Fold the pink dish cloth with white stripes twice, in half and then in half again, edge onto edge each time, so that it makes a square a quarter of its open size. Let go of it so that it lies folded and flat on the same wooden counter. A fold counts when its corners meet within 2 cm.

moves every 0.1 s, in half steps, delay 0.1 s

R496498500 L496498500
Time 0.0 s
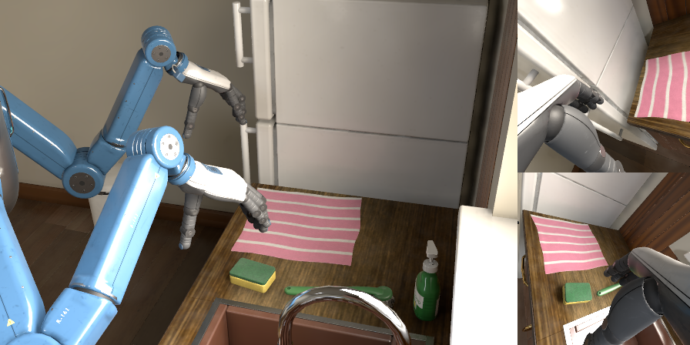C531 R469703526499600500588500547136t521485675i530648677m506649678r482650673l460647646e404692419 L461698639499600500412499453136t521516675i530352677m506351678r482350673l460353646e368724627

R498498502t500503501i500497501m500496500r500496500l500497501 L498498498t500497501i500503501m500504500r500504500l500503501
R500498504500502500500t500507501i500493501m500493500r500493500l500495503 L497498494500504500500t500493501i500507501m500507500r500507500l500505503e501498514
R501500508500504500500t500510501i500490501m500490500r500490500l500493504 L499498488500508500500t500490501i500510501m500510500r500510500l500507504e500498524
R503504514500506498500t500510500i500490500m500490500r500490500 L500498482502510500500t500490500i500510500m500510500r500510500e500496524
R506508519500508498500t500510500i500491500m500489500r500490500l501494503 L503498472502514500500t500490500i500509500m500511500r500510500l501506503e500496524
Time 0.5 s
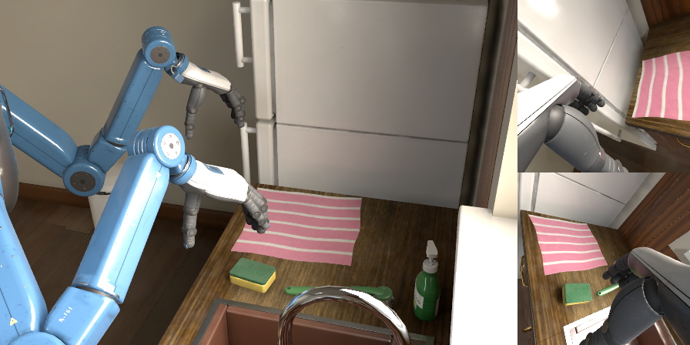C531 R470704527499600500590500544121t521495677i530637678m506638678r482639673l460640650e405692420 L462698636499600501410499457121t522505677i530363678m506362678r482361673l460360650e368724631

R511510525500512500500t500510500i500491500m500489500r500490500l501494503 L506500463500518500500t500490500i500509500m500511500r500510500l501506503e501494532
R513514531502514500500t500510500i500490500m500489500r500490500l500492503 L510504457500522500500t500490500i500510500m500511500r500511500l500508503e502492538
R516516535502516500500t500511500i500489500m500490500r500489500l500492503 L514506454500528500500t500489500i500511500m500510500r500511500l500508503e502492540
R516516537502516500500t500511500i500489500m500490500r500489500l500493502 L513508452500530500500t500489500i500511500m500510500r500511500l500507502e502490540
R518516538500516498500t500511500i500490500m500490500r500489500l500492501 L514510454500530498500t500489500i500510500m500510500r500510500l500508501e502488540
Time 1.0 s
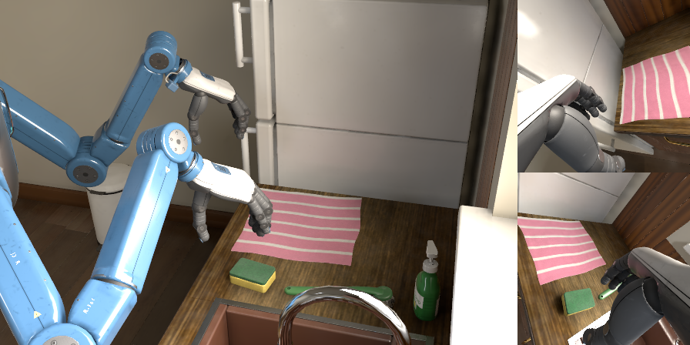C531 R475709535499600501595501532087t521512677i530620678m506621678r482621673l461628654e414696429 L465699625499600504402499478087t522488677i530380678m506379678r482379673l461372654e368722641

R516518539500518498500t500510500i500490500m500489500r500490500l500491501 L514510460500530498500t500490500i500510500m500511500r500510500l500509501e502486544
R516518539502518498500t500510500i500490500m500489500r500490500l500491500 L513512465500530498500t500490500i500510500m500511500r500510500l500509500e503484546
R518518538502518498500t500509500i500489500m500489500r500490500l500490500 L513512471498526498500t500491500i500511500m500511500r500511500l500510500e503482546
R516518539502516500500t500509500i500489500m500490500r500489500l500490500 L514516475498520500500t500491500i500511500m500511500r500511500l500510500e502482542
R516518539500516500500t500509500i500494500m500490500r500489500l500490500 L520518480496514498500t500491500i500506500m500510500r500511500l500510500e504480540
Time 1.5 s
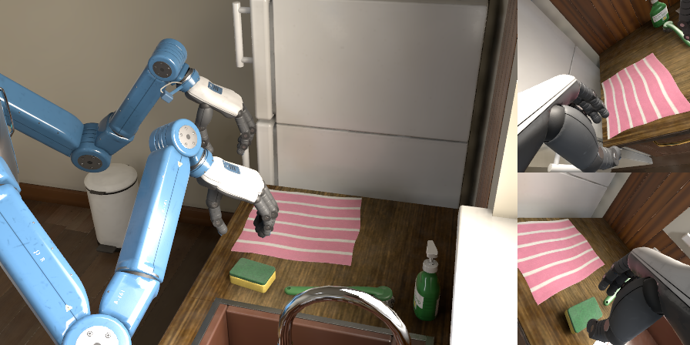C531 R480714546499600502599500515055t521527677i530603678m506603678r482604673l461612655e421705443 L470703616499600507400499503055t522473677i530397678m506397678r482396673l461388655e369717654

R518518538500518498500t500509500i500494500m500495500r500495500l500490500 L527522485496512498500t500491500i500506500m500505500r500505500l500510500e504478540
R518518538500518498500t500498500i500498500m500499500r500496500l500495500 L535524492496510498500t500501500i500502500m500501500r500504500l500505500e506470544
R516518539500518498500t500502499i500494499m500499499l500495500 L544530500496508498500t500498499i500506499m500502499l500505500e509462551
R516518539502518498500t500501500i500498500m500498500l500498500 L553532505496508498500t500499500i500502500m500502500l500502500e513458551
R518518540502516500500t500504500l500497500 L559536510496508498500t500496500l500503500e513468529
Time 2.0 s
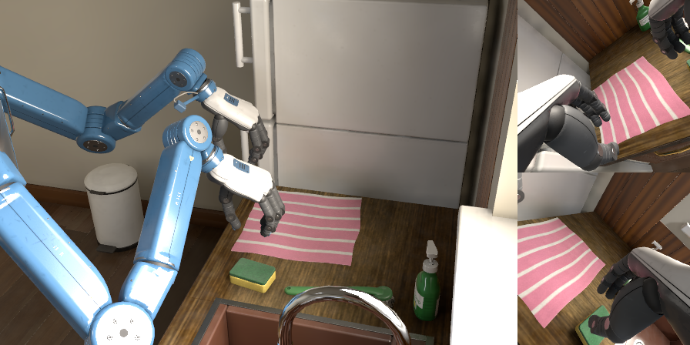C531 R486720556500600503600500498042t521533676i530596678m506597677r482597673l461601655e426712459 L482711614499600506401498512041t522466676i530404678m506403677r482403673l461399655e372707666

R518518538500516500500t500499500m500501500 L564536516496508496500t499500500i501500500m500499500
R518516536500518498500t500504499i500498499m500499499 L566540517498508496500t500496499i500503499m500501499
R513516533500516498500t500501500i500499500m500499500 L564538522498508496500t500499500i500500499m500501500
R511514531502514498500i500499500m500500501 L559534524497506494500t500499500i500501500m500500501
R509512525502512498500t500503500i500498500m500499500 L549528523497504494500t500496500i500502500m500501500
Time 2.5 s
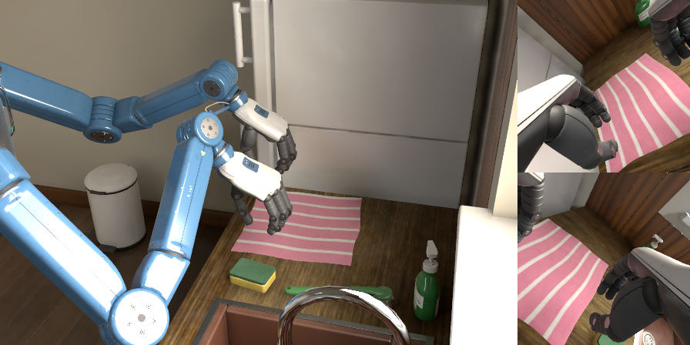C531 R491725566500600503599500483039t522536676i530595678m506597678r482597673l461600655e429716473 L499722619499600504402498520038t522464676i530405677m506404678r482403673l461400655e377702665

R508508519500508498500t500507499i500497499m500498499 L538522518499504494500t500494499
R504502516500506500500t500501500i500501500m500499500 L527514513t500500501i500498501m499500500
R503500510t500498501 L517508510500502496500t500503501i500497501m500499501
Rm500501501 L507504507
Ri500501500
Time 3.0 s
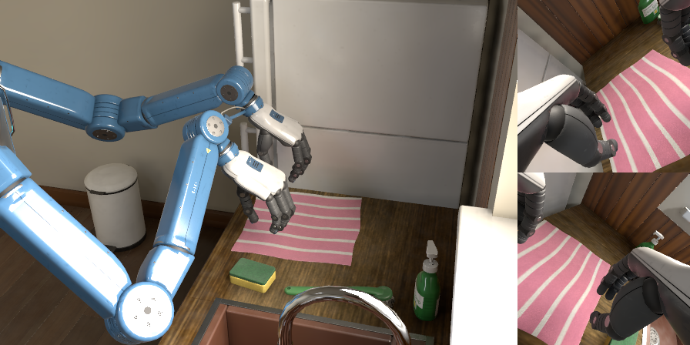C531 R493727569500600503597500478037t521537677i530595678m506596678r482597673l461600655e430717478 L507727622500600503403499523037t521463677i530404678m506404678r482403673l461400655e379701664

R496498500
hold
hold
hold
hold
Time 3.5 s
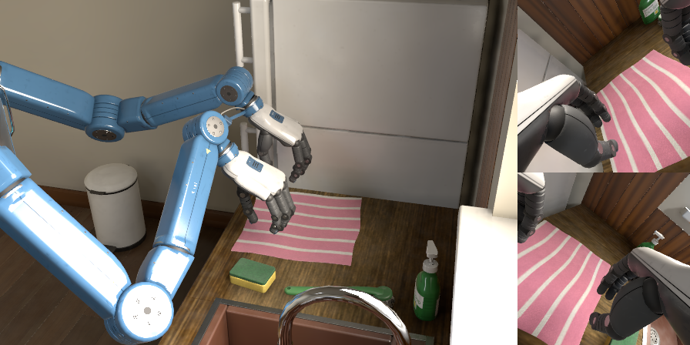C531 R493727569501600504598500478038t521537677i530596678m506596678r482597673l461600655e430717478 L507727622501600503403500523038t521463677i530404678m506404678r482403673l461400655e379701664

R494496503 L494494501
hold
hold
hold
hold
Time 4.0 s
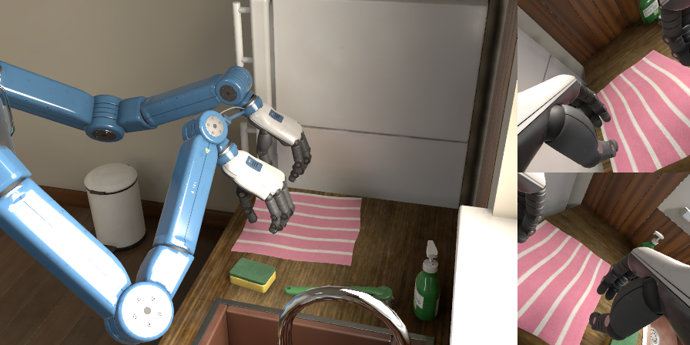C531 R493727569501600504598500478038t521537677i530596678m506596678r482597673l461600655e430717478 L506726622501600503403500523038t521463677i530404678m506404678r482403673l461400655e378701664

R504500500 L504502500
R512508497 L512508499
R527518493498502500500 L524518498498500500500
R541526492 L536526494
R547534491498502500500 L542534494498500500500
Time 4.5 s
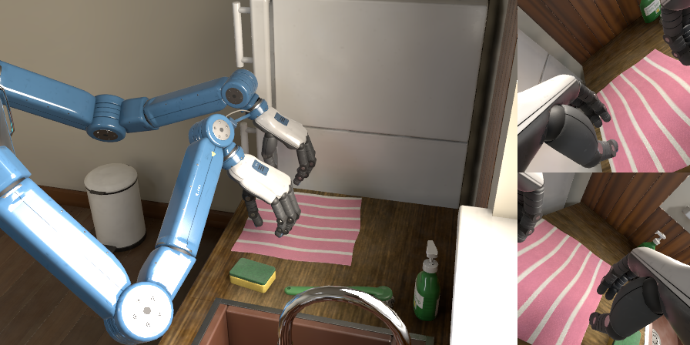C531 R497730568500600503597500477038t521537677i530596678m506596678r482597673l461600655e430717478 L511730621500600503403499523038t521463677i530404678m506404678r482403673l461400655e380700662

R543540492 L540536496
R534542495498502498500 L532538497498502498500
R526544495 L522542498
R516548496 L512546499498500496500
R506550497500500498500 L506546499
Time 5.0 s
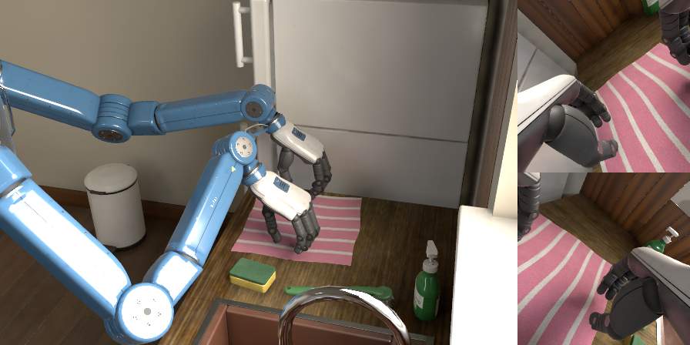C531 R508743566499600500597501476038t521537677i530596678m506596678r482597673l461600655e429718478 L520743620498600501403498524038t521463677i530404678m506404678r482403673l461400655e386697654

R500544500 L500542498498500498500
R498534502 L498532498
R496532500m500501500 L496526502i500499500
R498524500 L496522502m500499500
R498518500i500501500 L498518502t501501500
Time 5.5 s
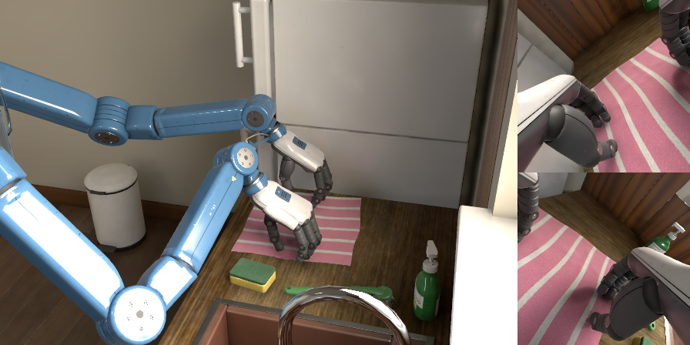C531 R509747566500600501597501476037t521537677i530596678m506596677r482597673l461600655e427719478 L521747620500600500403500524037t520462676i530404678m506404678r482403673l461400655e386698652

R498514500 L498514502
R496512500t501500500i501501501
R496508500 L494510503t502500500i500498500
R496506500i501502501m500501501 L494508503
Rt501501500 Li500497500
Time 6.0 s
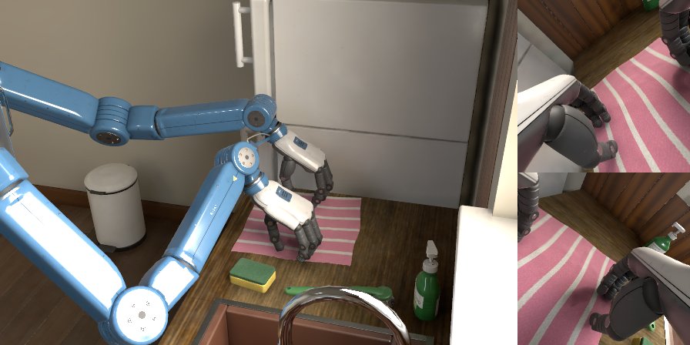C531 R509747566500600501597501476038t521536677i530595678m506596678r482597673l461600655e427720478 L521747620499600500403499524038t520464676i530405678m506404678r482403673l461400655e386698652

Li500498501
R496506500498500500500i500503501m499501501 Lt502499500r500501500l500501500
Lt501496500i500501500m500501500r500505500l500505500
Rt501501500i500503501 Lt501492498i500503499m500502499
Rt501501500i500501501m500500501 Lt501493499l500504500
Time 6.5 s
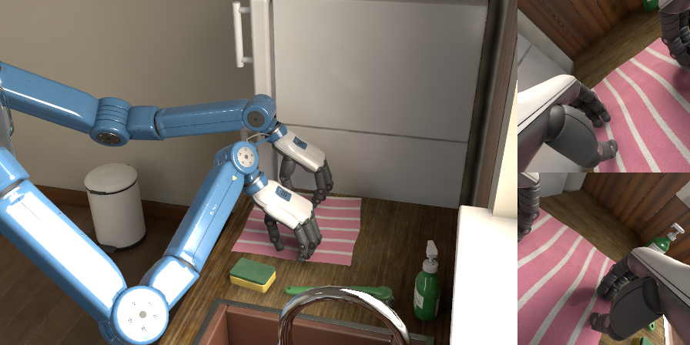C531 R509747566500600500597500476038t521537677i530595678m505596678r482597673l461600655e427719478 L521747620499600500403499524035t521461676i530405678m506405677r482407673l461404655e385699652

R496506500t500504500i500496500m500496500r500496500l500496500 L494506503t501493499i500503500m500502500
R492506501t500505500i500494500m500494500r500495500l500495500 L492506505r500501500
R490508503t500505500i500493500m500494500r500495500l500495500 L490506505502500502500t500496499i500503500m500502500l500501500
R488506503t500505500i500493500m500494500r500495500l500495500 L488508505502500504500t500496500i500504500m500502500r500502500l500502500
R488506503500500504500t500505500i500493500m500494500r500495500l500495500 L488508503t500497500m500502500r500502500
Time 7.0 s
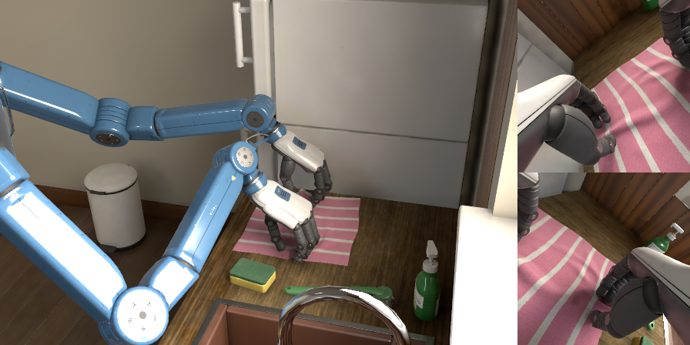C531 R508747566500600500597500476025t522542677i530588679m505589678r482590673l460594655e427720478 L520747620499600500403499524024t522453675i530408677m506408677r482409673l460407655e385699653

R488508503t500504500i500493499m500494499r500495500l501495500 L486508503500500504500t500498500i500504500m500502500r500502500l501502500
R490508503t500505500i500493499m500494499r500495500l501495500 L486508503t500497499i500504499m500503499r500503500l501503500
R488506503t500505500i500493500m500494500r500495500l500495500 L488508505500500504500i500504499r500503500
R488506501500500504500t500505500r500495500l500495500 L488508505503500506500m500502500l500502500
R490506501t500505500i500495500m500495500r500495500l500495500 L488508505t500499500
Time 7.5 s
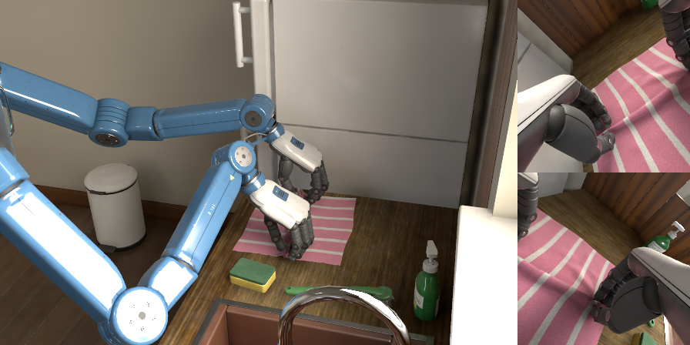C531 R507747567499600501597502476008t522550677i530579679m505579678r482582673l461585655e426720478 L519747620498600500403498524016t522449674i530413677m506411676r482414673l461410655e384700653

R490508501498500504500t500505500i500493500m500494500r500495500l500495500 L488508503
R488506503t500505500i500493500r500495500l500495500 L488508503500500504500l500501500
R488508503t500506500i500493499m500494500r500495500l500495500 L488508505t500499500i500501500m500501500r500501500
R488506503500500504500t500505500m500495500r500495500l500495500 L488508505500500504500
Rt500507499i500497499r500495500l500495500 L488508503i500501500l500501500
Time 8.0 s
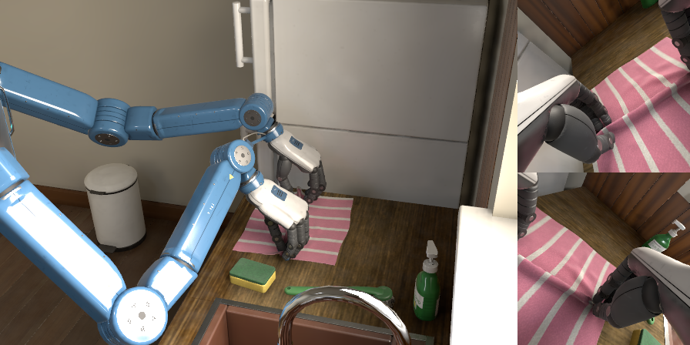C531 R505747567497600501597503475000t522555678i530572679m505571678r482574673l461577655e426720478 L517747621496600500403496524014t522448674i530414676m506413676r483414673l461412655e384700654

Rt500505498i500496498m500499499r500496500l500496500 Lt500499500i500501500r500501500
Rt500509497i499494498m500498499
Rt501513496i499493498m501497499
Rt501514496i499493498 Li500501500m500501500
hold
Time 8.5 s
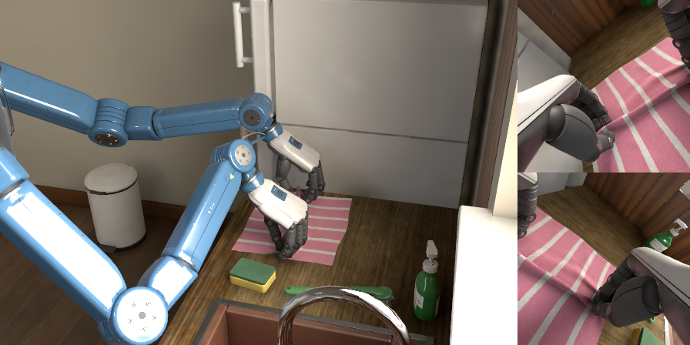C531 R505747568496600501597504475000t521556677i530571678m506570678r482570673l460573655e426721479 L517747621496600500403496524012t523447674i530415676m506413676r483415672l461412655e384700654

L494508505l500501500
R496506500 Lt500499500m500500501r500501500
L498498500500500500500
L496500500t500496499i500502500m500501500
L494506503502500502500t500496499i500503500r500501500l500501500e508488503
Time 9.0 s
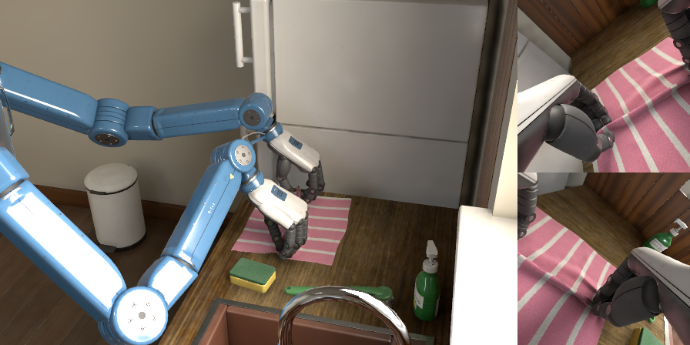C531 R505747568496600501597504475000t521555677i530570678m506570678r482570673l460573655e426721479 L517747621496600500403496524009t523446674i530416676m506415676r483416672l461413655e383700654

Lt500496499m500501500e509484505
L494506505i500502500m500501500
Lt500498500r500501500l500501500
L494506505500500502500i500502500m500501500
Lt500498500r500501500l500501500
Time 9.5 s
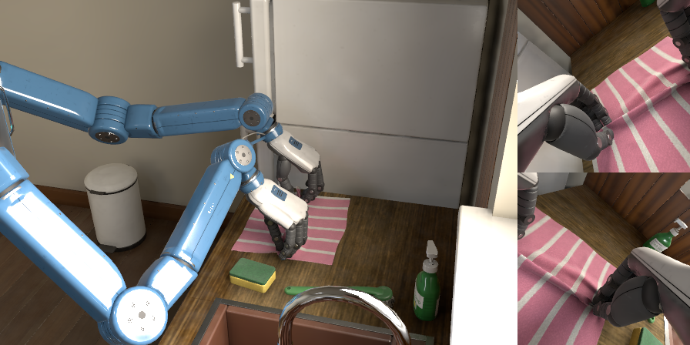C531 R505747567496600501597504475000t521555677i530570678m506570678r482570673l460573655e426720479 L517747621496600501403496524003t523442673i530419676m506417676r483418672l461415655e384699656

Li500502500m500502501r500502500l500501500
Ll500502500
Lt500498499i500502500
Lt500497499i500502500m500501500r500501500l500502500
Lr500501500
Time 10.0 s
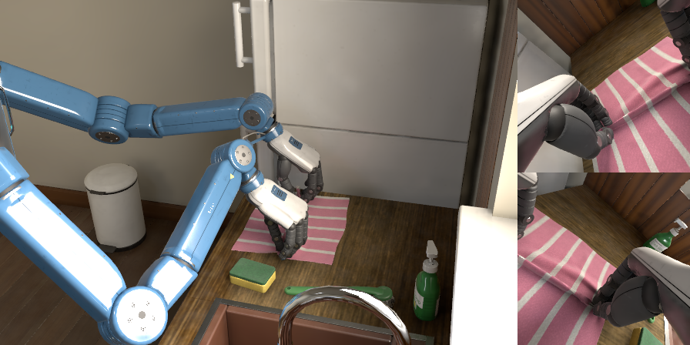C531 R505747567496600501597504475000t521555677i530570678m506570678r482570673l460573655e426720479 L517747621496600501403496524000t523441673i530420676m506419676r483420672l461417655e384699656

Li500503500
Lm500501500r500501500
R494498501 L494500503l500501500
R494488501500498498500 L494490503500500500500t500497499m500501500r500501500e505490510
R496472500499498494500 L494474501500500496500t500496499i499503499r500501500e504482524
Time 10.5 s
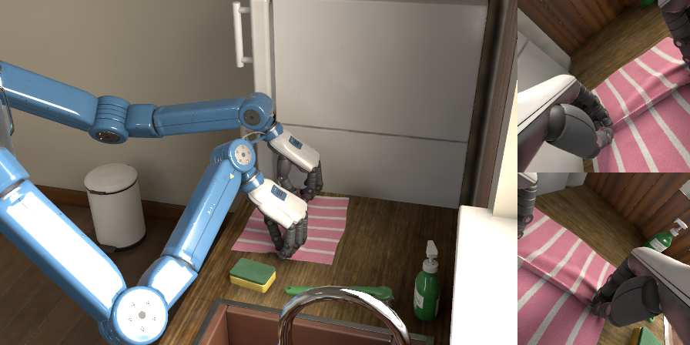C531 R504746568496600501597504476000t521555677i530570678m506570678r482570673l460573655e426721479 L516747621495600501403495524000t523441673i530421677m506420676r483421672l461419655e384698657

R496460500497500494500m500497498 L494458501m500501500e504476524
R494458501498500496500 L494458501500500496500r500501500l500501500
R494468501 L496466500498500496500i500504499
R498480500500500498500 L496480500m500501500
L498490502t500496499r500501500
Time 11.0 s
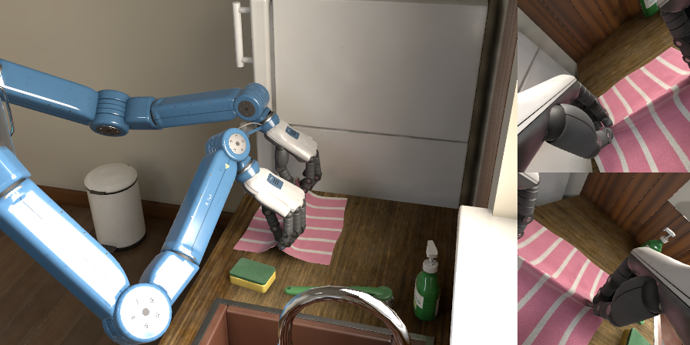C531 R504738567500600500597500476000t521556677i530570678m506570678r482570673l460573655e429719479 L516738621499600500403499524000t522440673i530421677m506421677r483422672l460420655e383696662

R498496502
Lt500495499l500501500
R496496500 Lm500501500
Li500505499r500501500
Lm500502500
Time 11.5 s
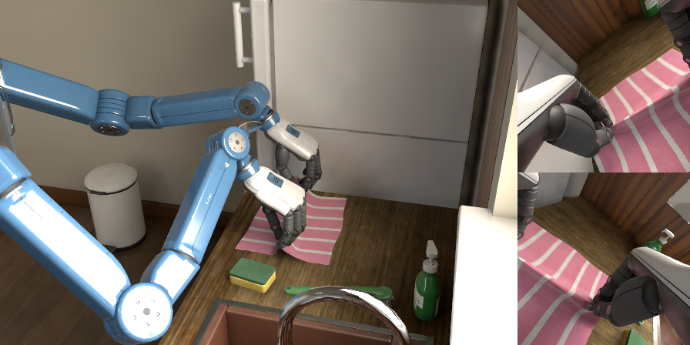C531 R504738567500600500597500476000t520556677i530569678m506570678r482570673l460573655e429719479 L516738621499600500403499524000t522440674i530420678m506422677r483423672l460421655e383696662

Lt500495498i500506498l501501500
Lr500501500
Lt500494498l500501500
L496498500l500501500
Li499506498
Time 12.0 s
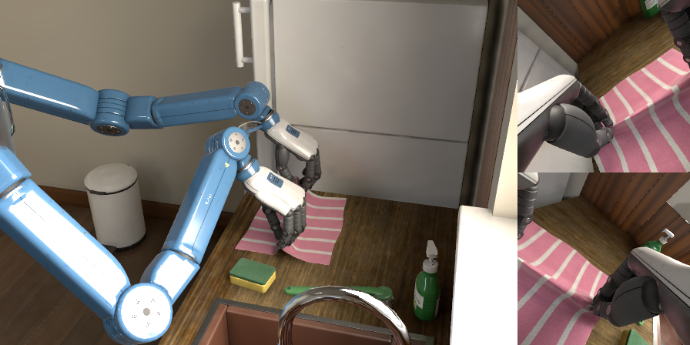C531 R504738567500600500597500476000t520556677i530569678m506570678r482570673l460573655e429719479 L516738621499600500403499524000t522440674i530421677m506423677r483425672l461422655e383696662

L496500500
L496504500502500498500
L496510500t500495498i500505498l500499500
L498510500t500503500i500499499m500495500r499494501l499494501
L498506500t499515502i500490500m499487501r500490500l500491500
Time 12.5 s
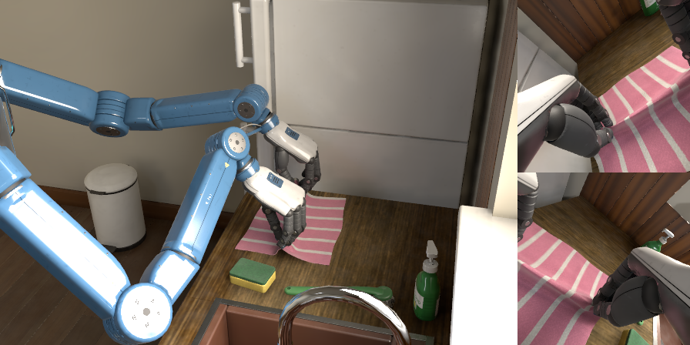C531 R504738567500600500597500476000t520556677i530569678m506570678r482570673l460573655e429719479 L516740621500600501403500524000t522440674i530420677m506422677r482423673l461420655e383697661

L498502500t499521503i500486501m500486501r500485500l501488500
L500500500i500488501m500489501r500486500l501491500
L502498500l500490500
L504498500l499493500
L504498500
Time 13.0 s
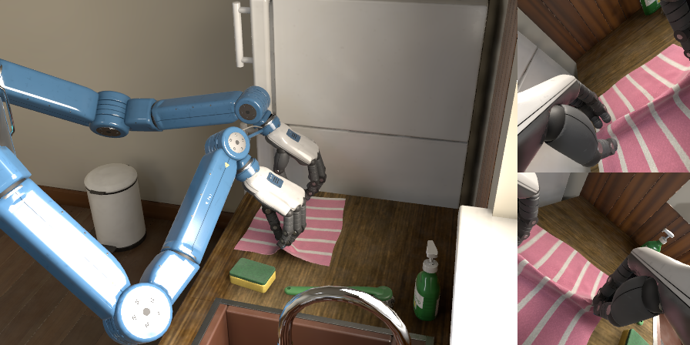C531 R504738567500600500597500476000t520556677i530569678m506570678r482570673l460573655e429719479 L517741621500600501403499524033t521461677i530406678m506407678r482406673l461405655e383697661

L504498498l500498500
L502496498
L500498500
hold
L498498500
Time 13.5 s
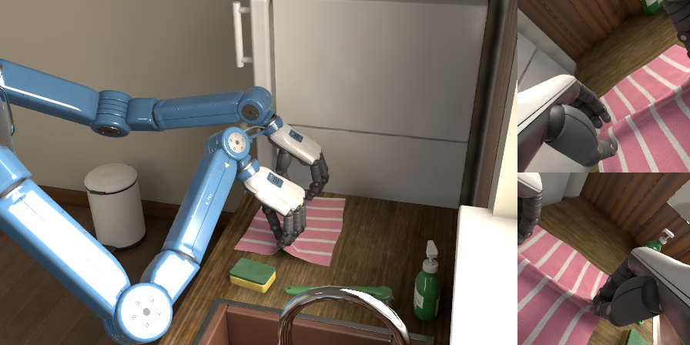C531 R504738567500600500597500476000t520556677i530569678m506570678r482570673l460573655e429719479 L519741621500600501403499524034t521461677i530406678m506406678r482405673l461402655e384696660

hold
hold
hold
L500500500498498500500
L502504500
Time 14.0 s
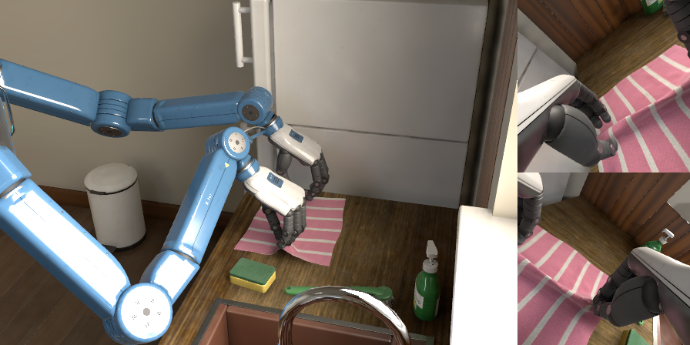C531 R504738567500600500597500476000t520556677i530569678m506570678r482570673l460573655e429719479 L519742620500600500403499523034t521461677i530406678m506406678r482405673l461402655e385696659

L500512500
L498518502
L496522502
L496520500
L496514498
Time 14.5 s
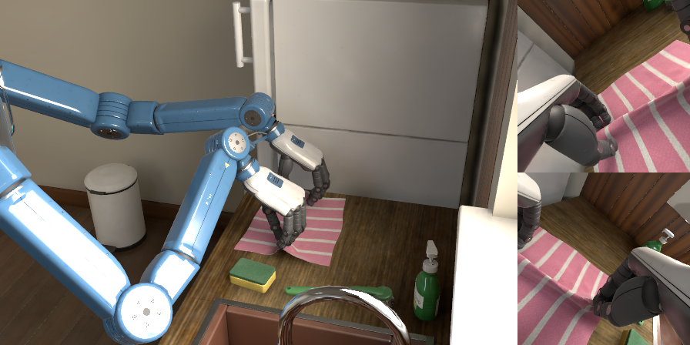C531 R504738567500600500597500476000t520556677i530569678m506570678r482570673l460573655e429719479 L520747620499600500403499523034t521462677i530406678m506407678r482405673l461402655e384697658

L496510500m500499500
R498498500
L496508500t501500500
L496506500
hold
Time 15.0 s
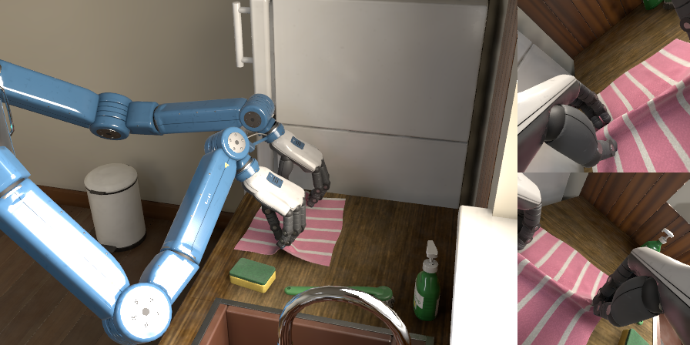C531 R504738567500600500597500476000t520556677i530569678m506570678r482570673l460573655e429719479 L519747620499600500403499523034t521462677i530406678m506406678r482405673l461402655e385697657

Lm499499500
Li500499501
Lt502499500
hold
Lm501500500
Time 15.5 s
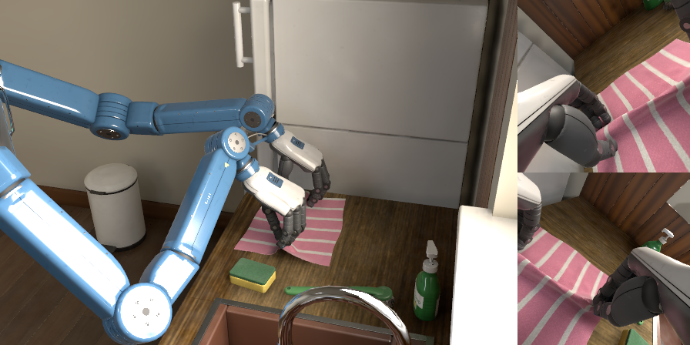C531 R504738567500600500597500476000t520556677i530569678m506570678r482570673l460573655e429719479 L520747620500600500403500523034t521461677i530407678m505405678r482405673l461402655e384697658

Li501498500
Lt501497500i500503500m500502500r500503500l500503500
L492506501t500495500i500505500m500505500r500506500l500505500
L490506501500500502500l500505500
L488506503t500496500i500506500m500505500r500506500l500506500
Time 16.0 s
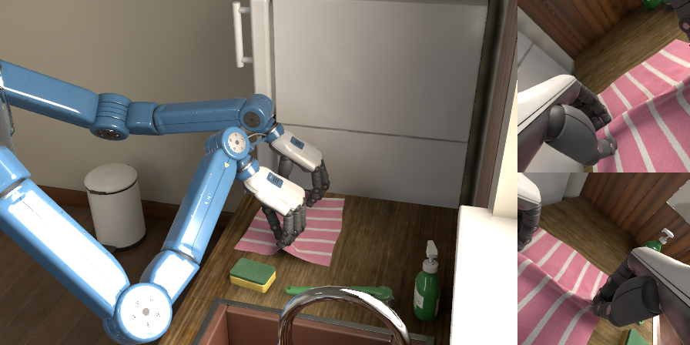C531 R504738567500600500597500476000t520556677i530569678m506570678r482570673l460573655e429719479 L519747620499600500403499523027t521458677i530410678m506409678r482410673l461407655e384697658

L488506503t500496500i500506500m500505500r500506500l500506500
L488506505500500504500t500496500i500506500m500505500r500506500l500506500
L488506505t500496500i500507500m500505500r500506500l500506500
L488506503t500496500i500506500m500505500r500506500l500506500
L488506503502500504500t500496500i500507499m500505500r500506500l500506500
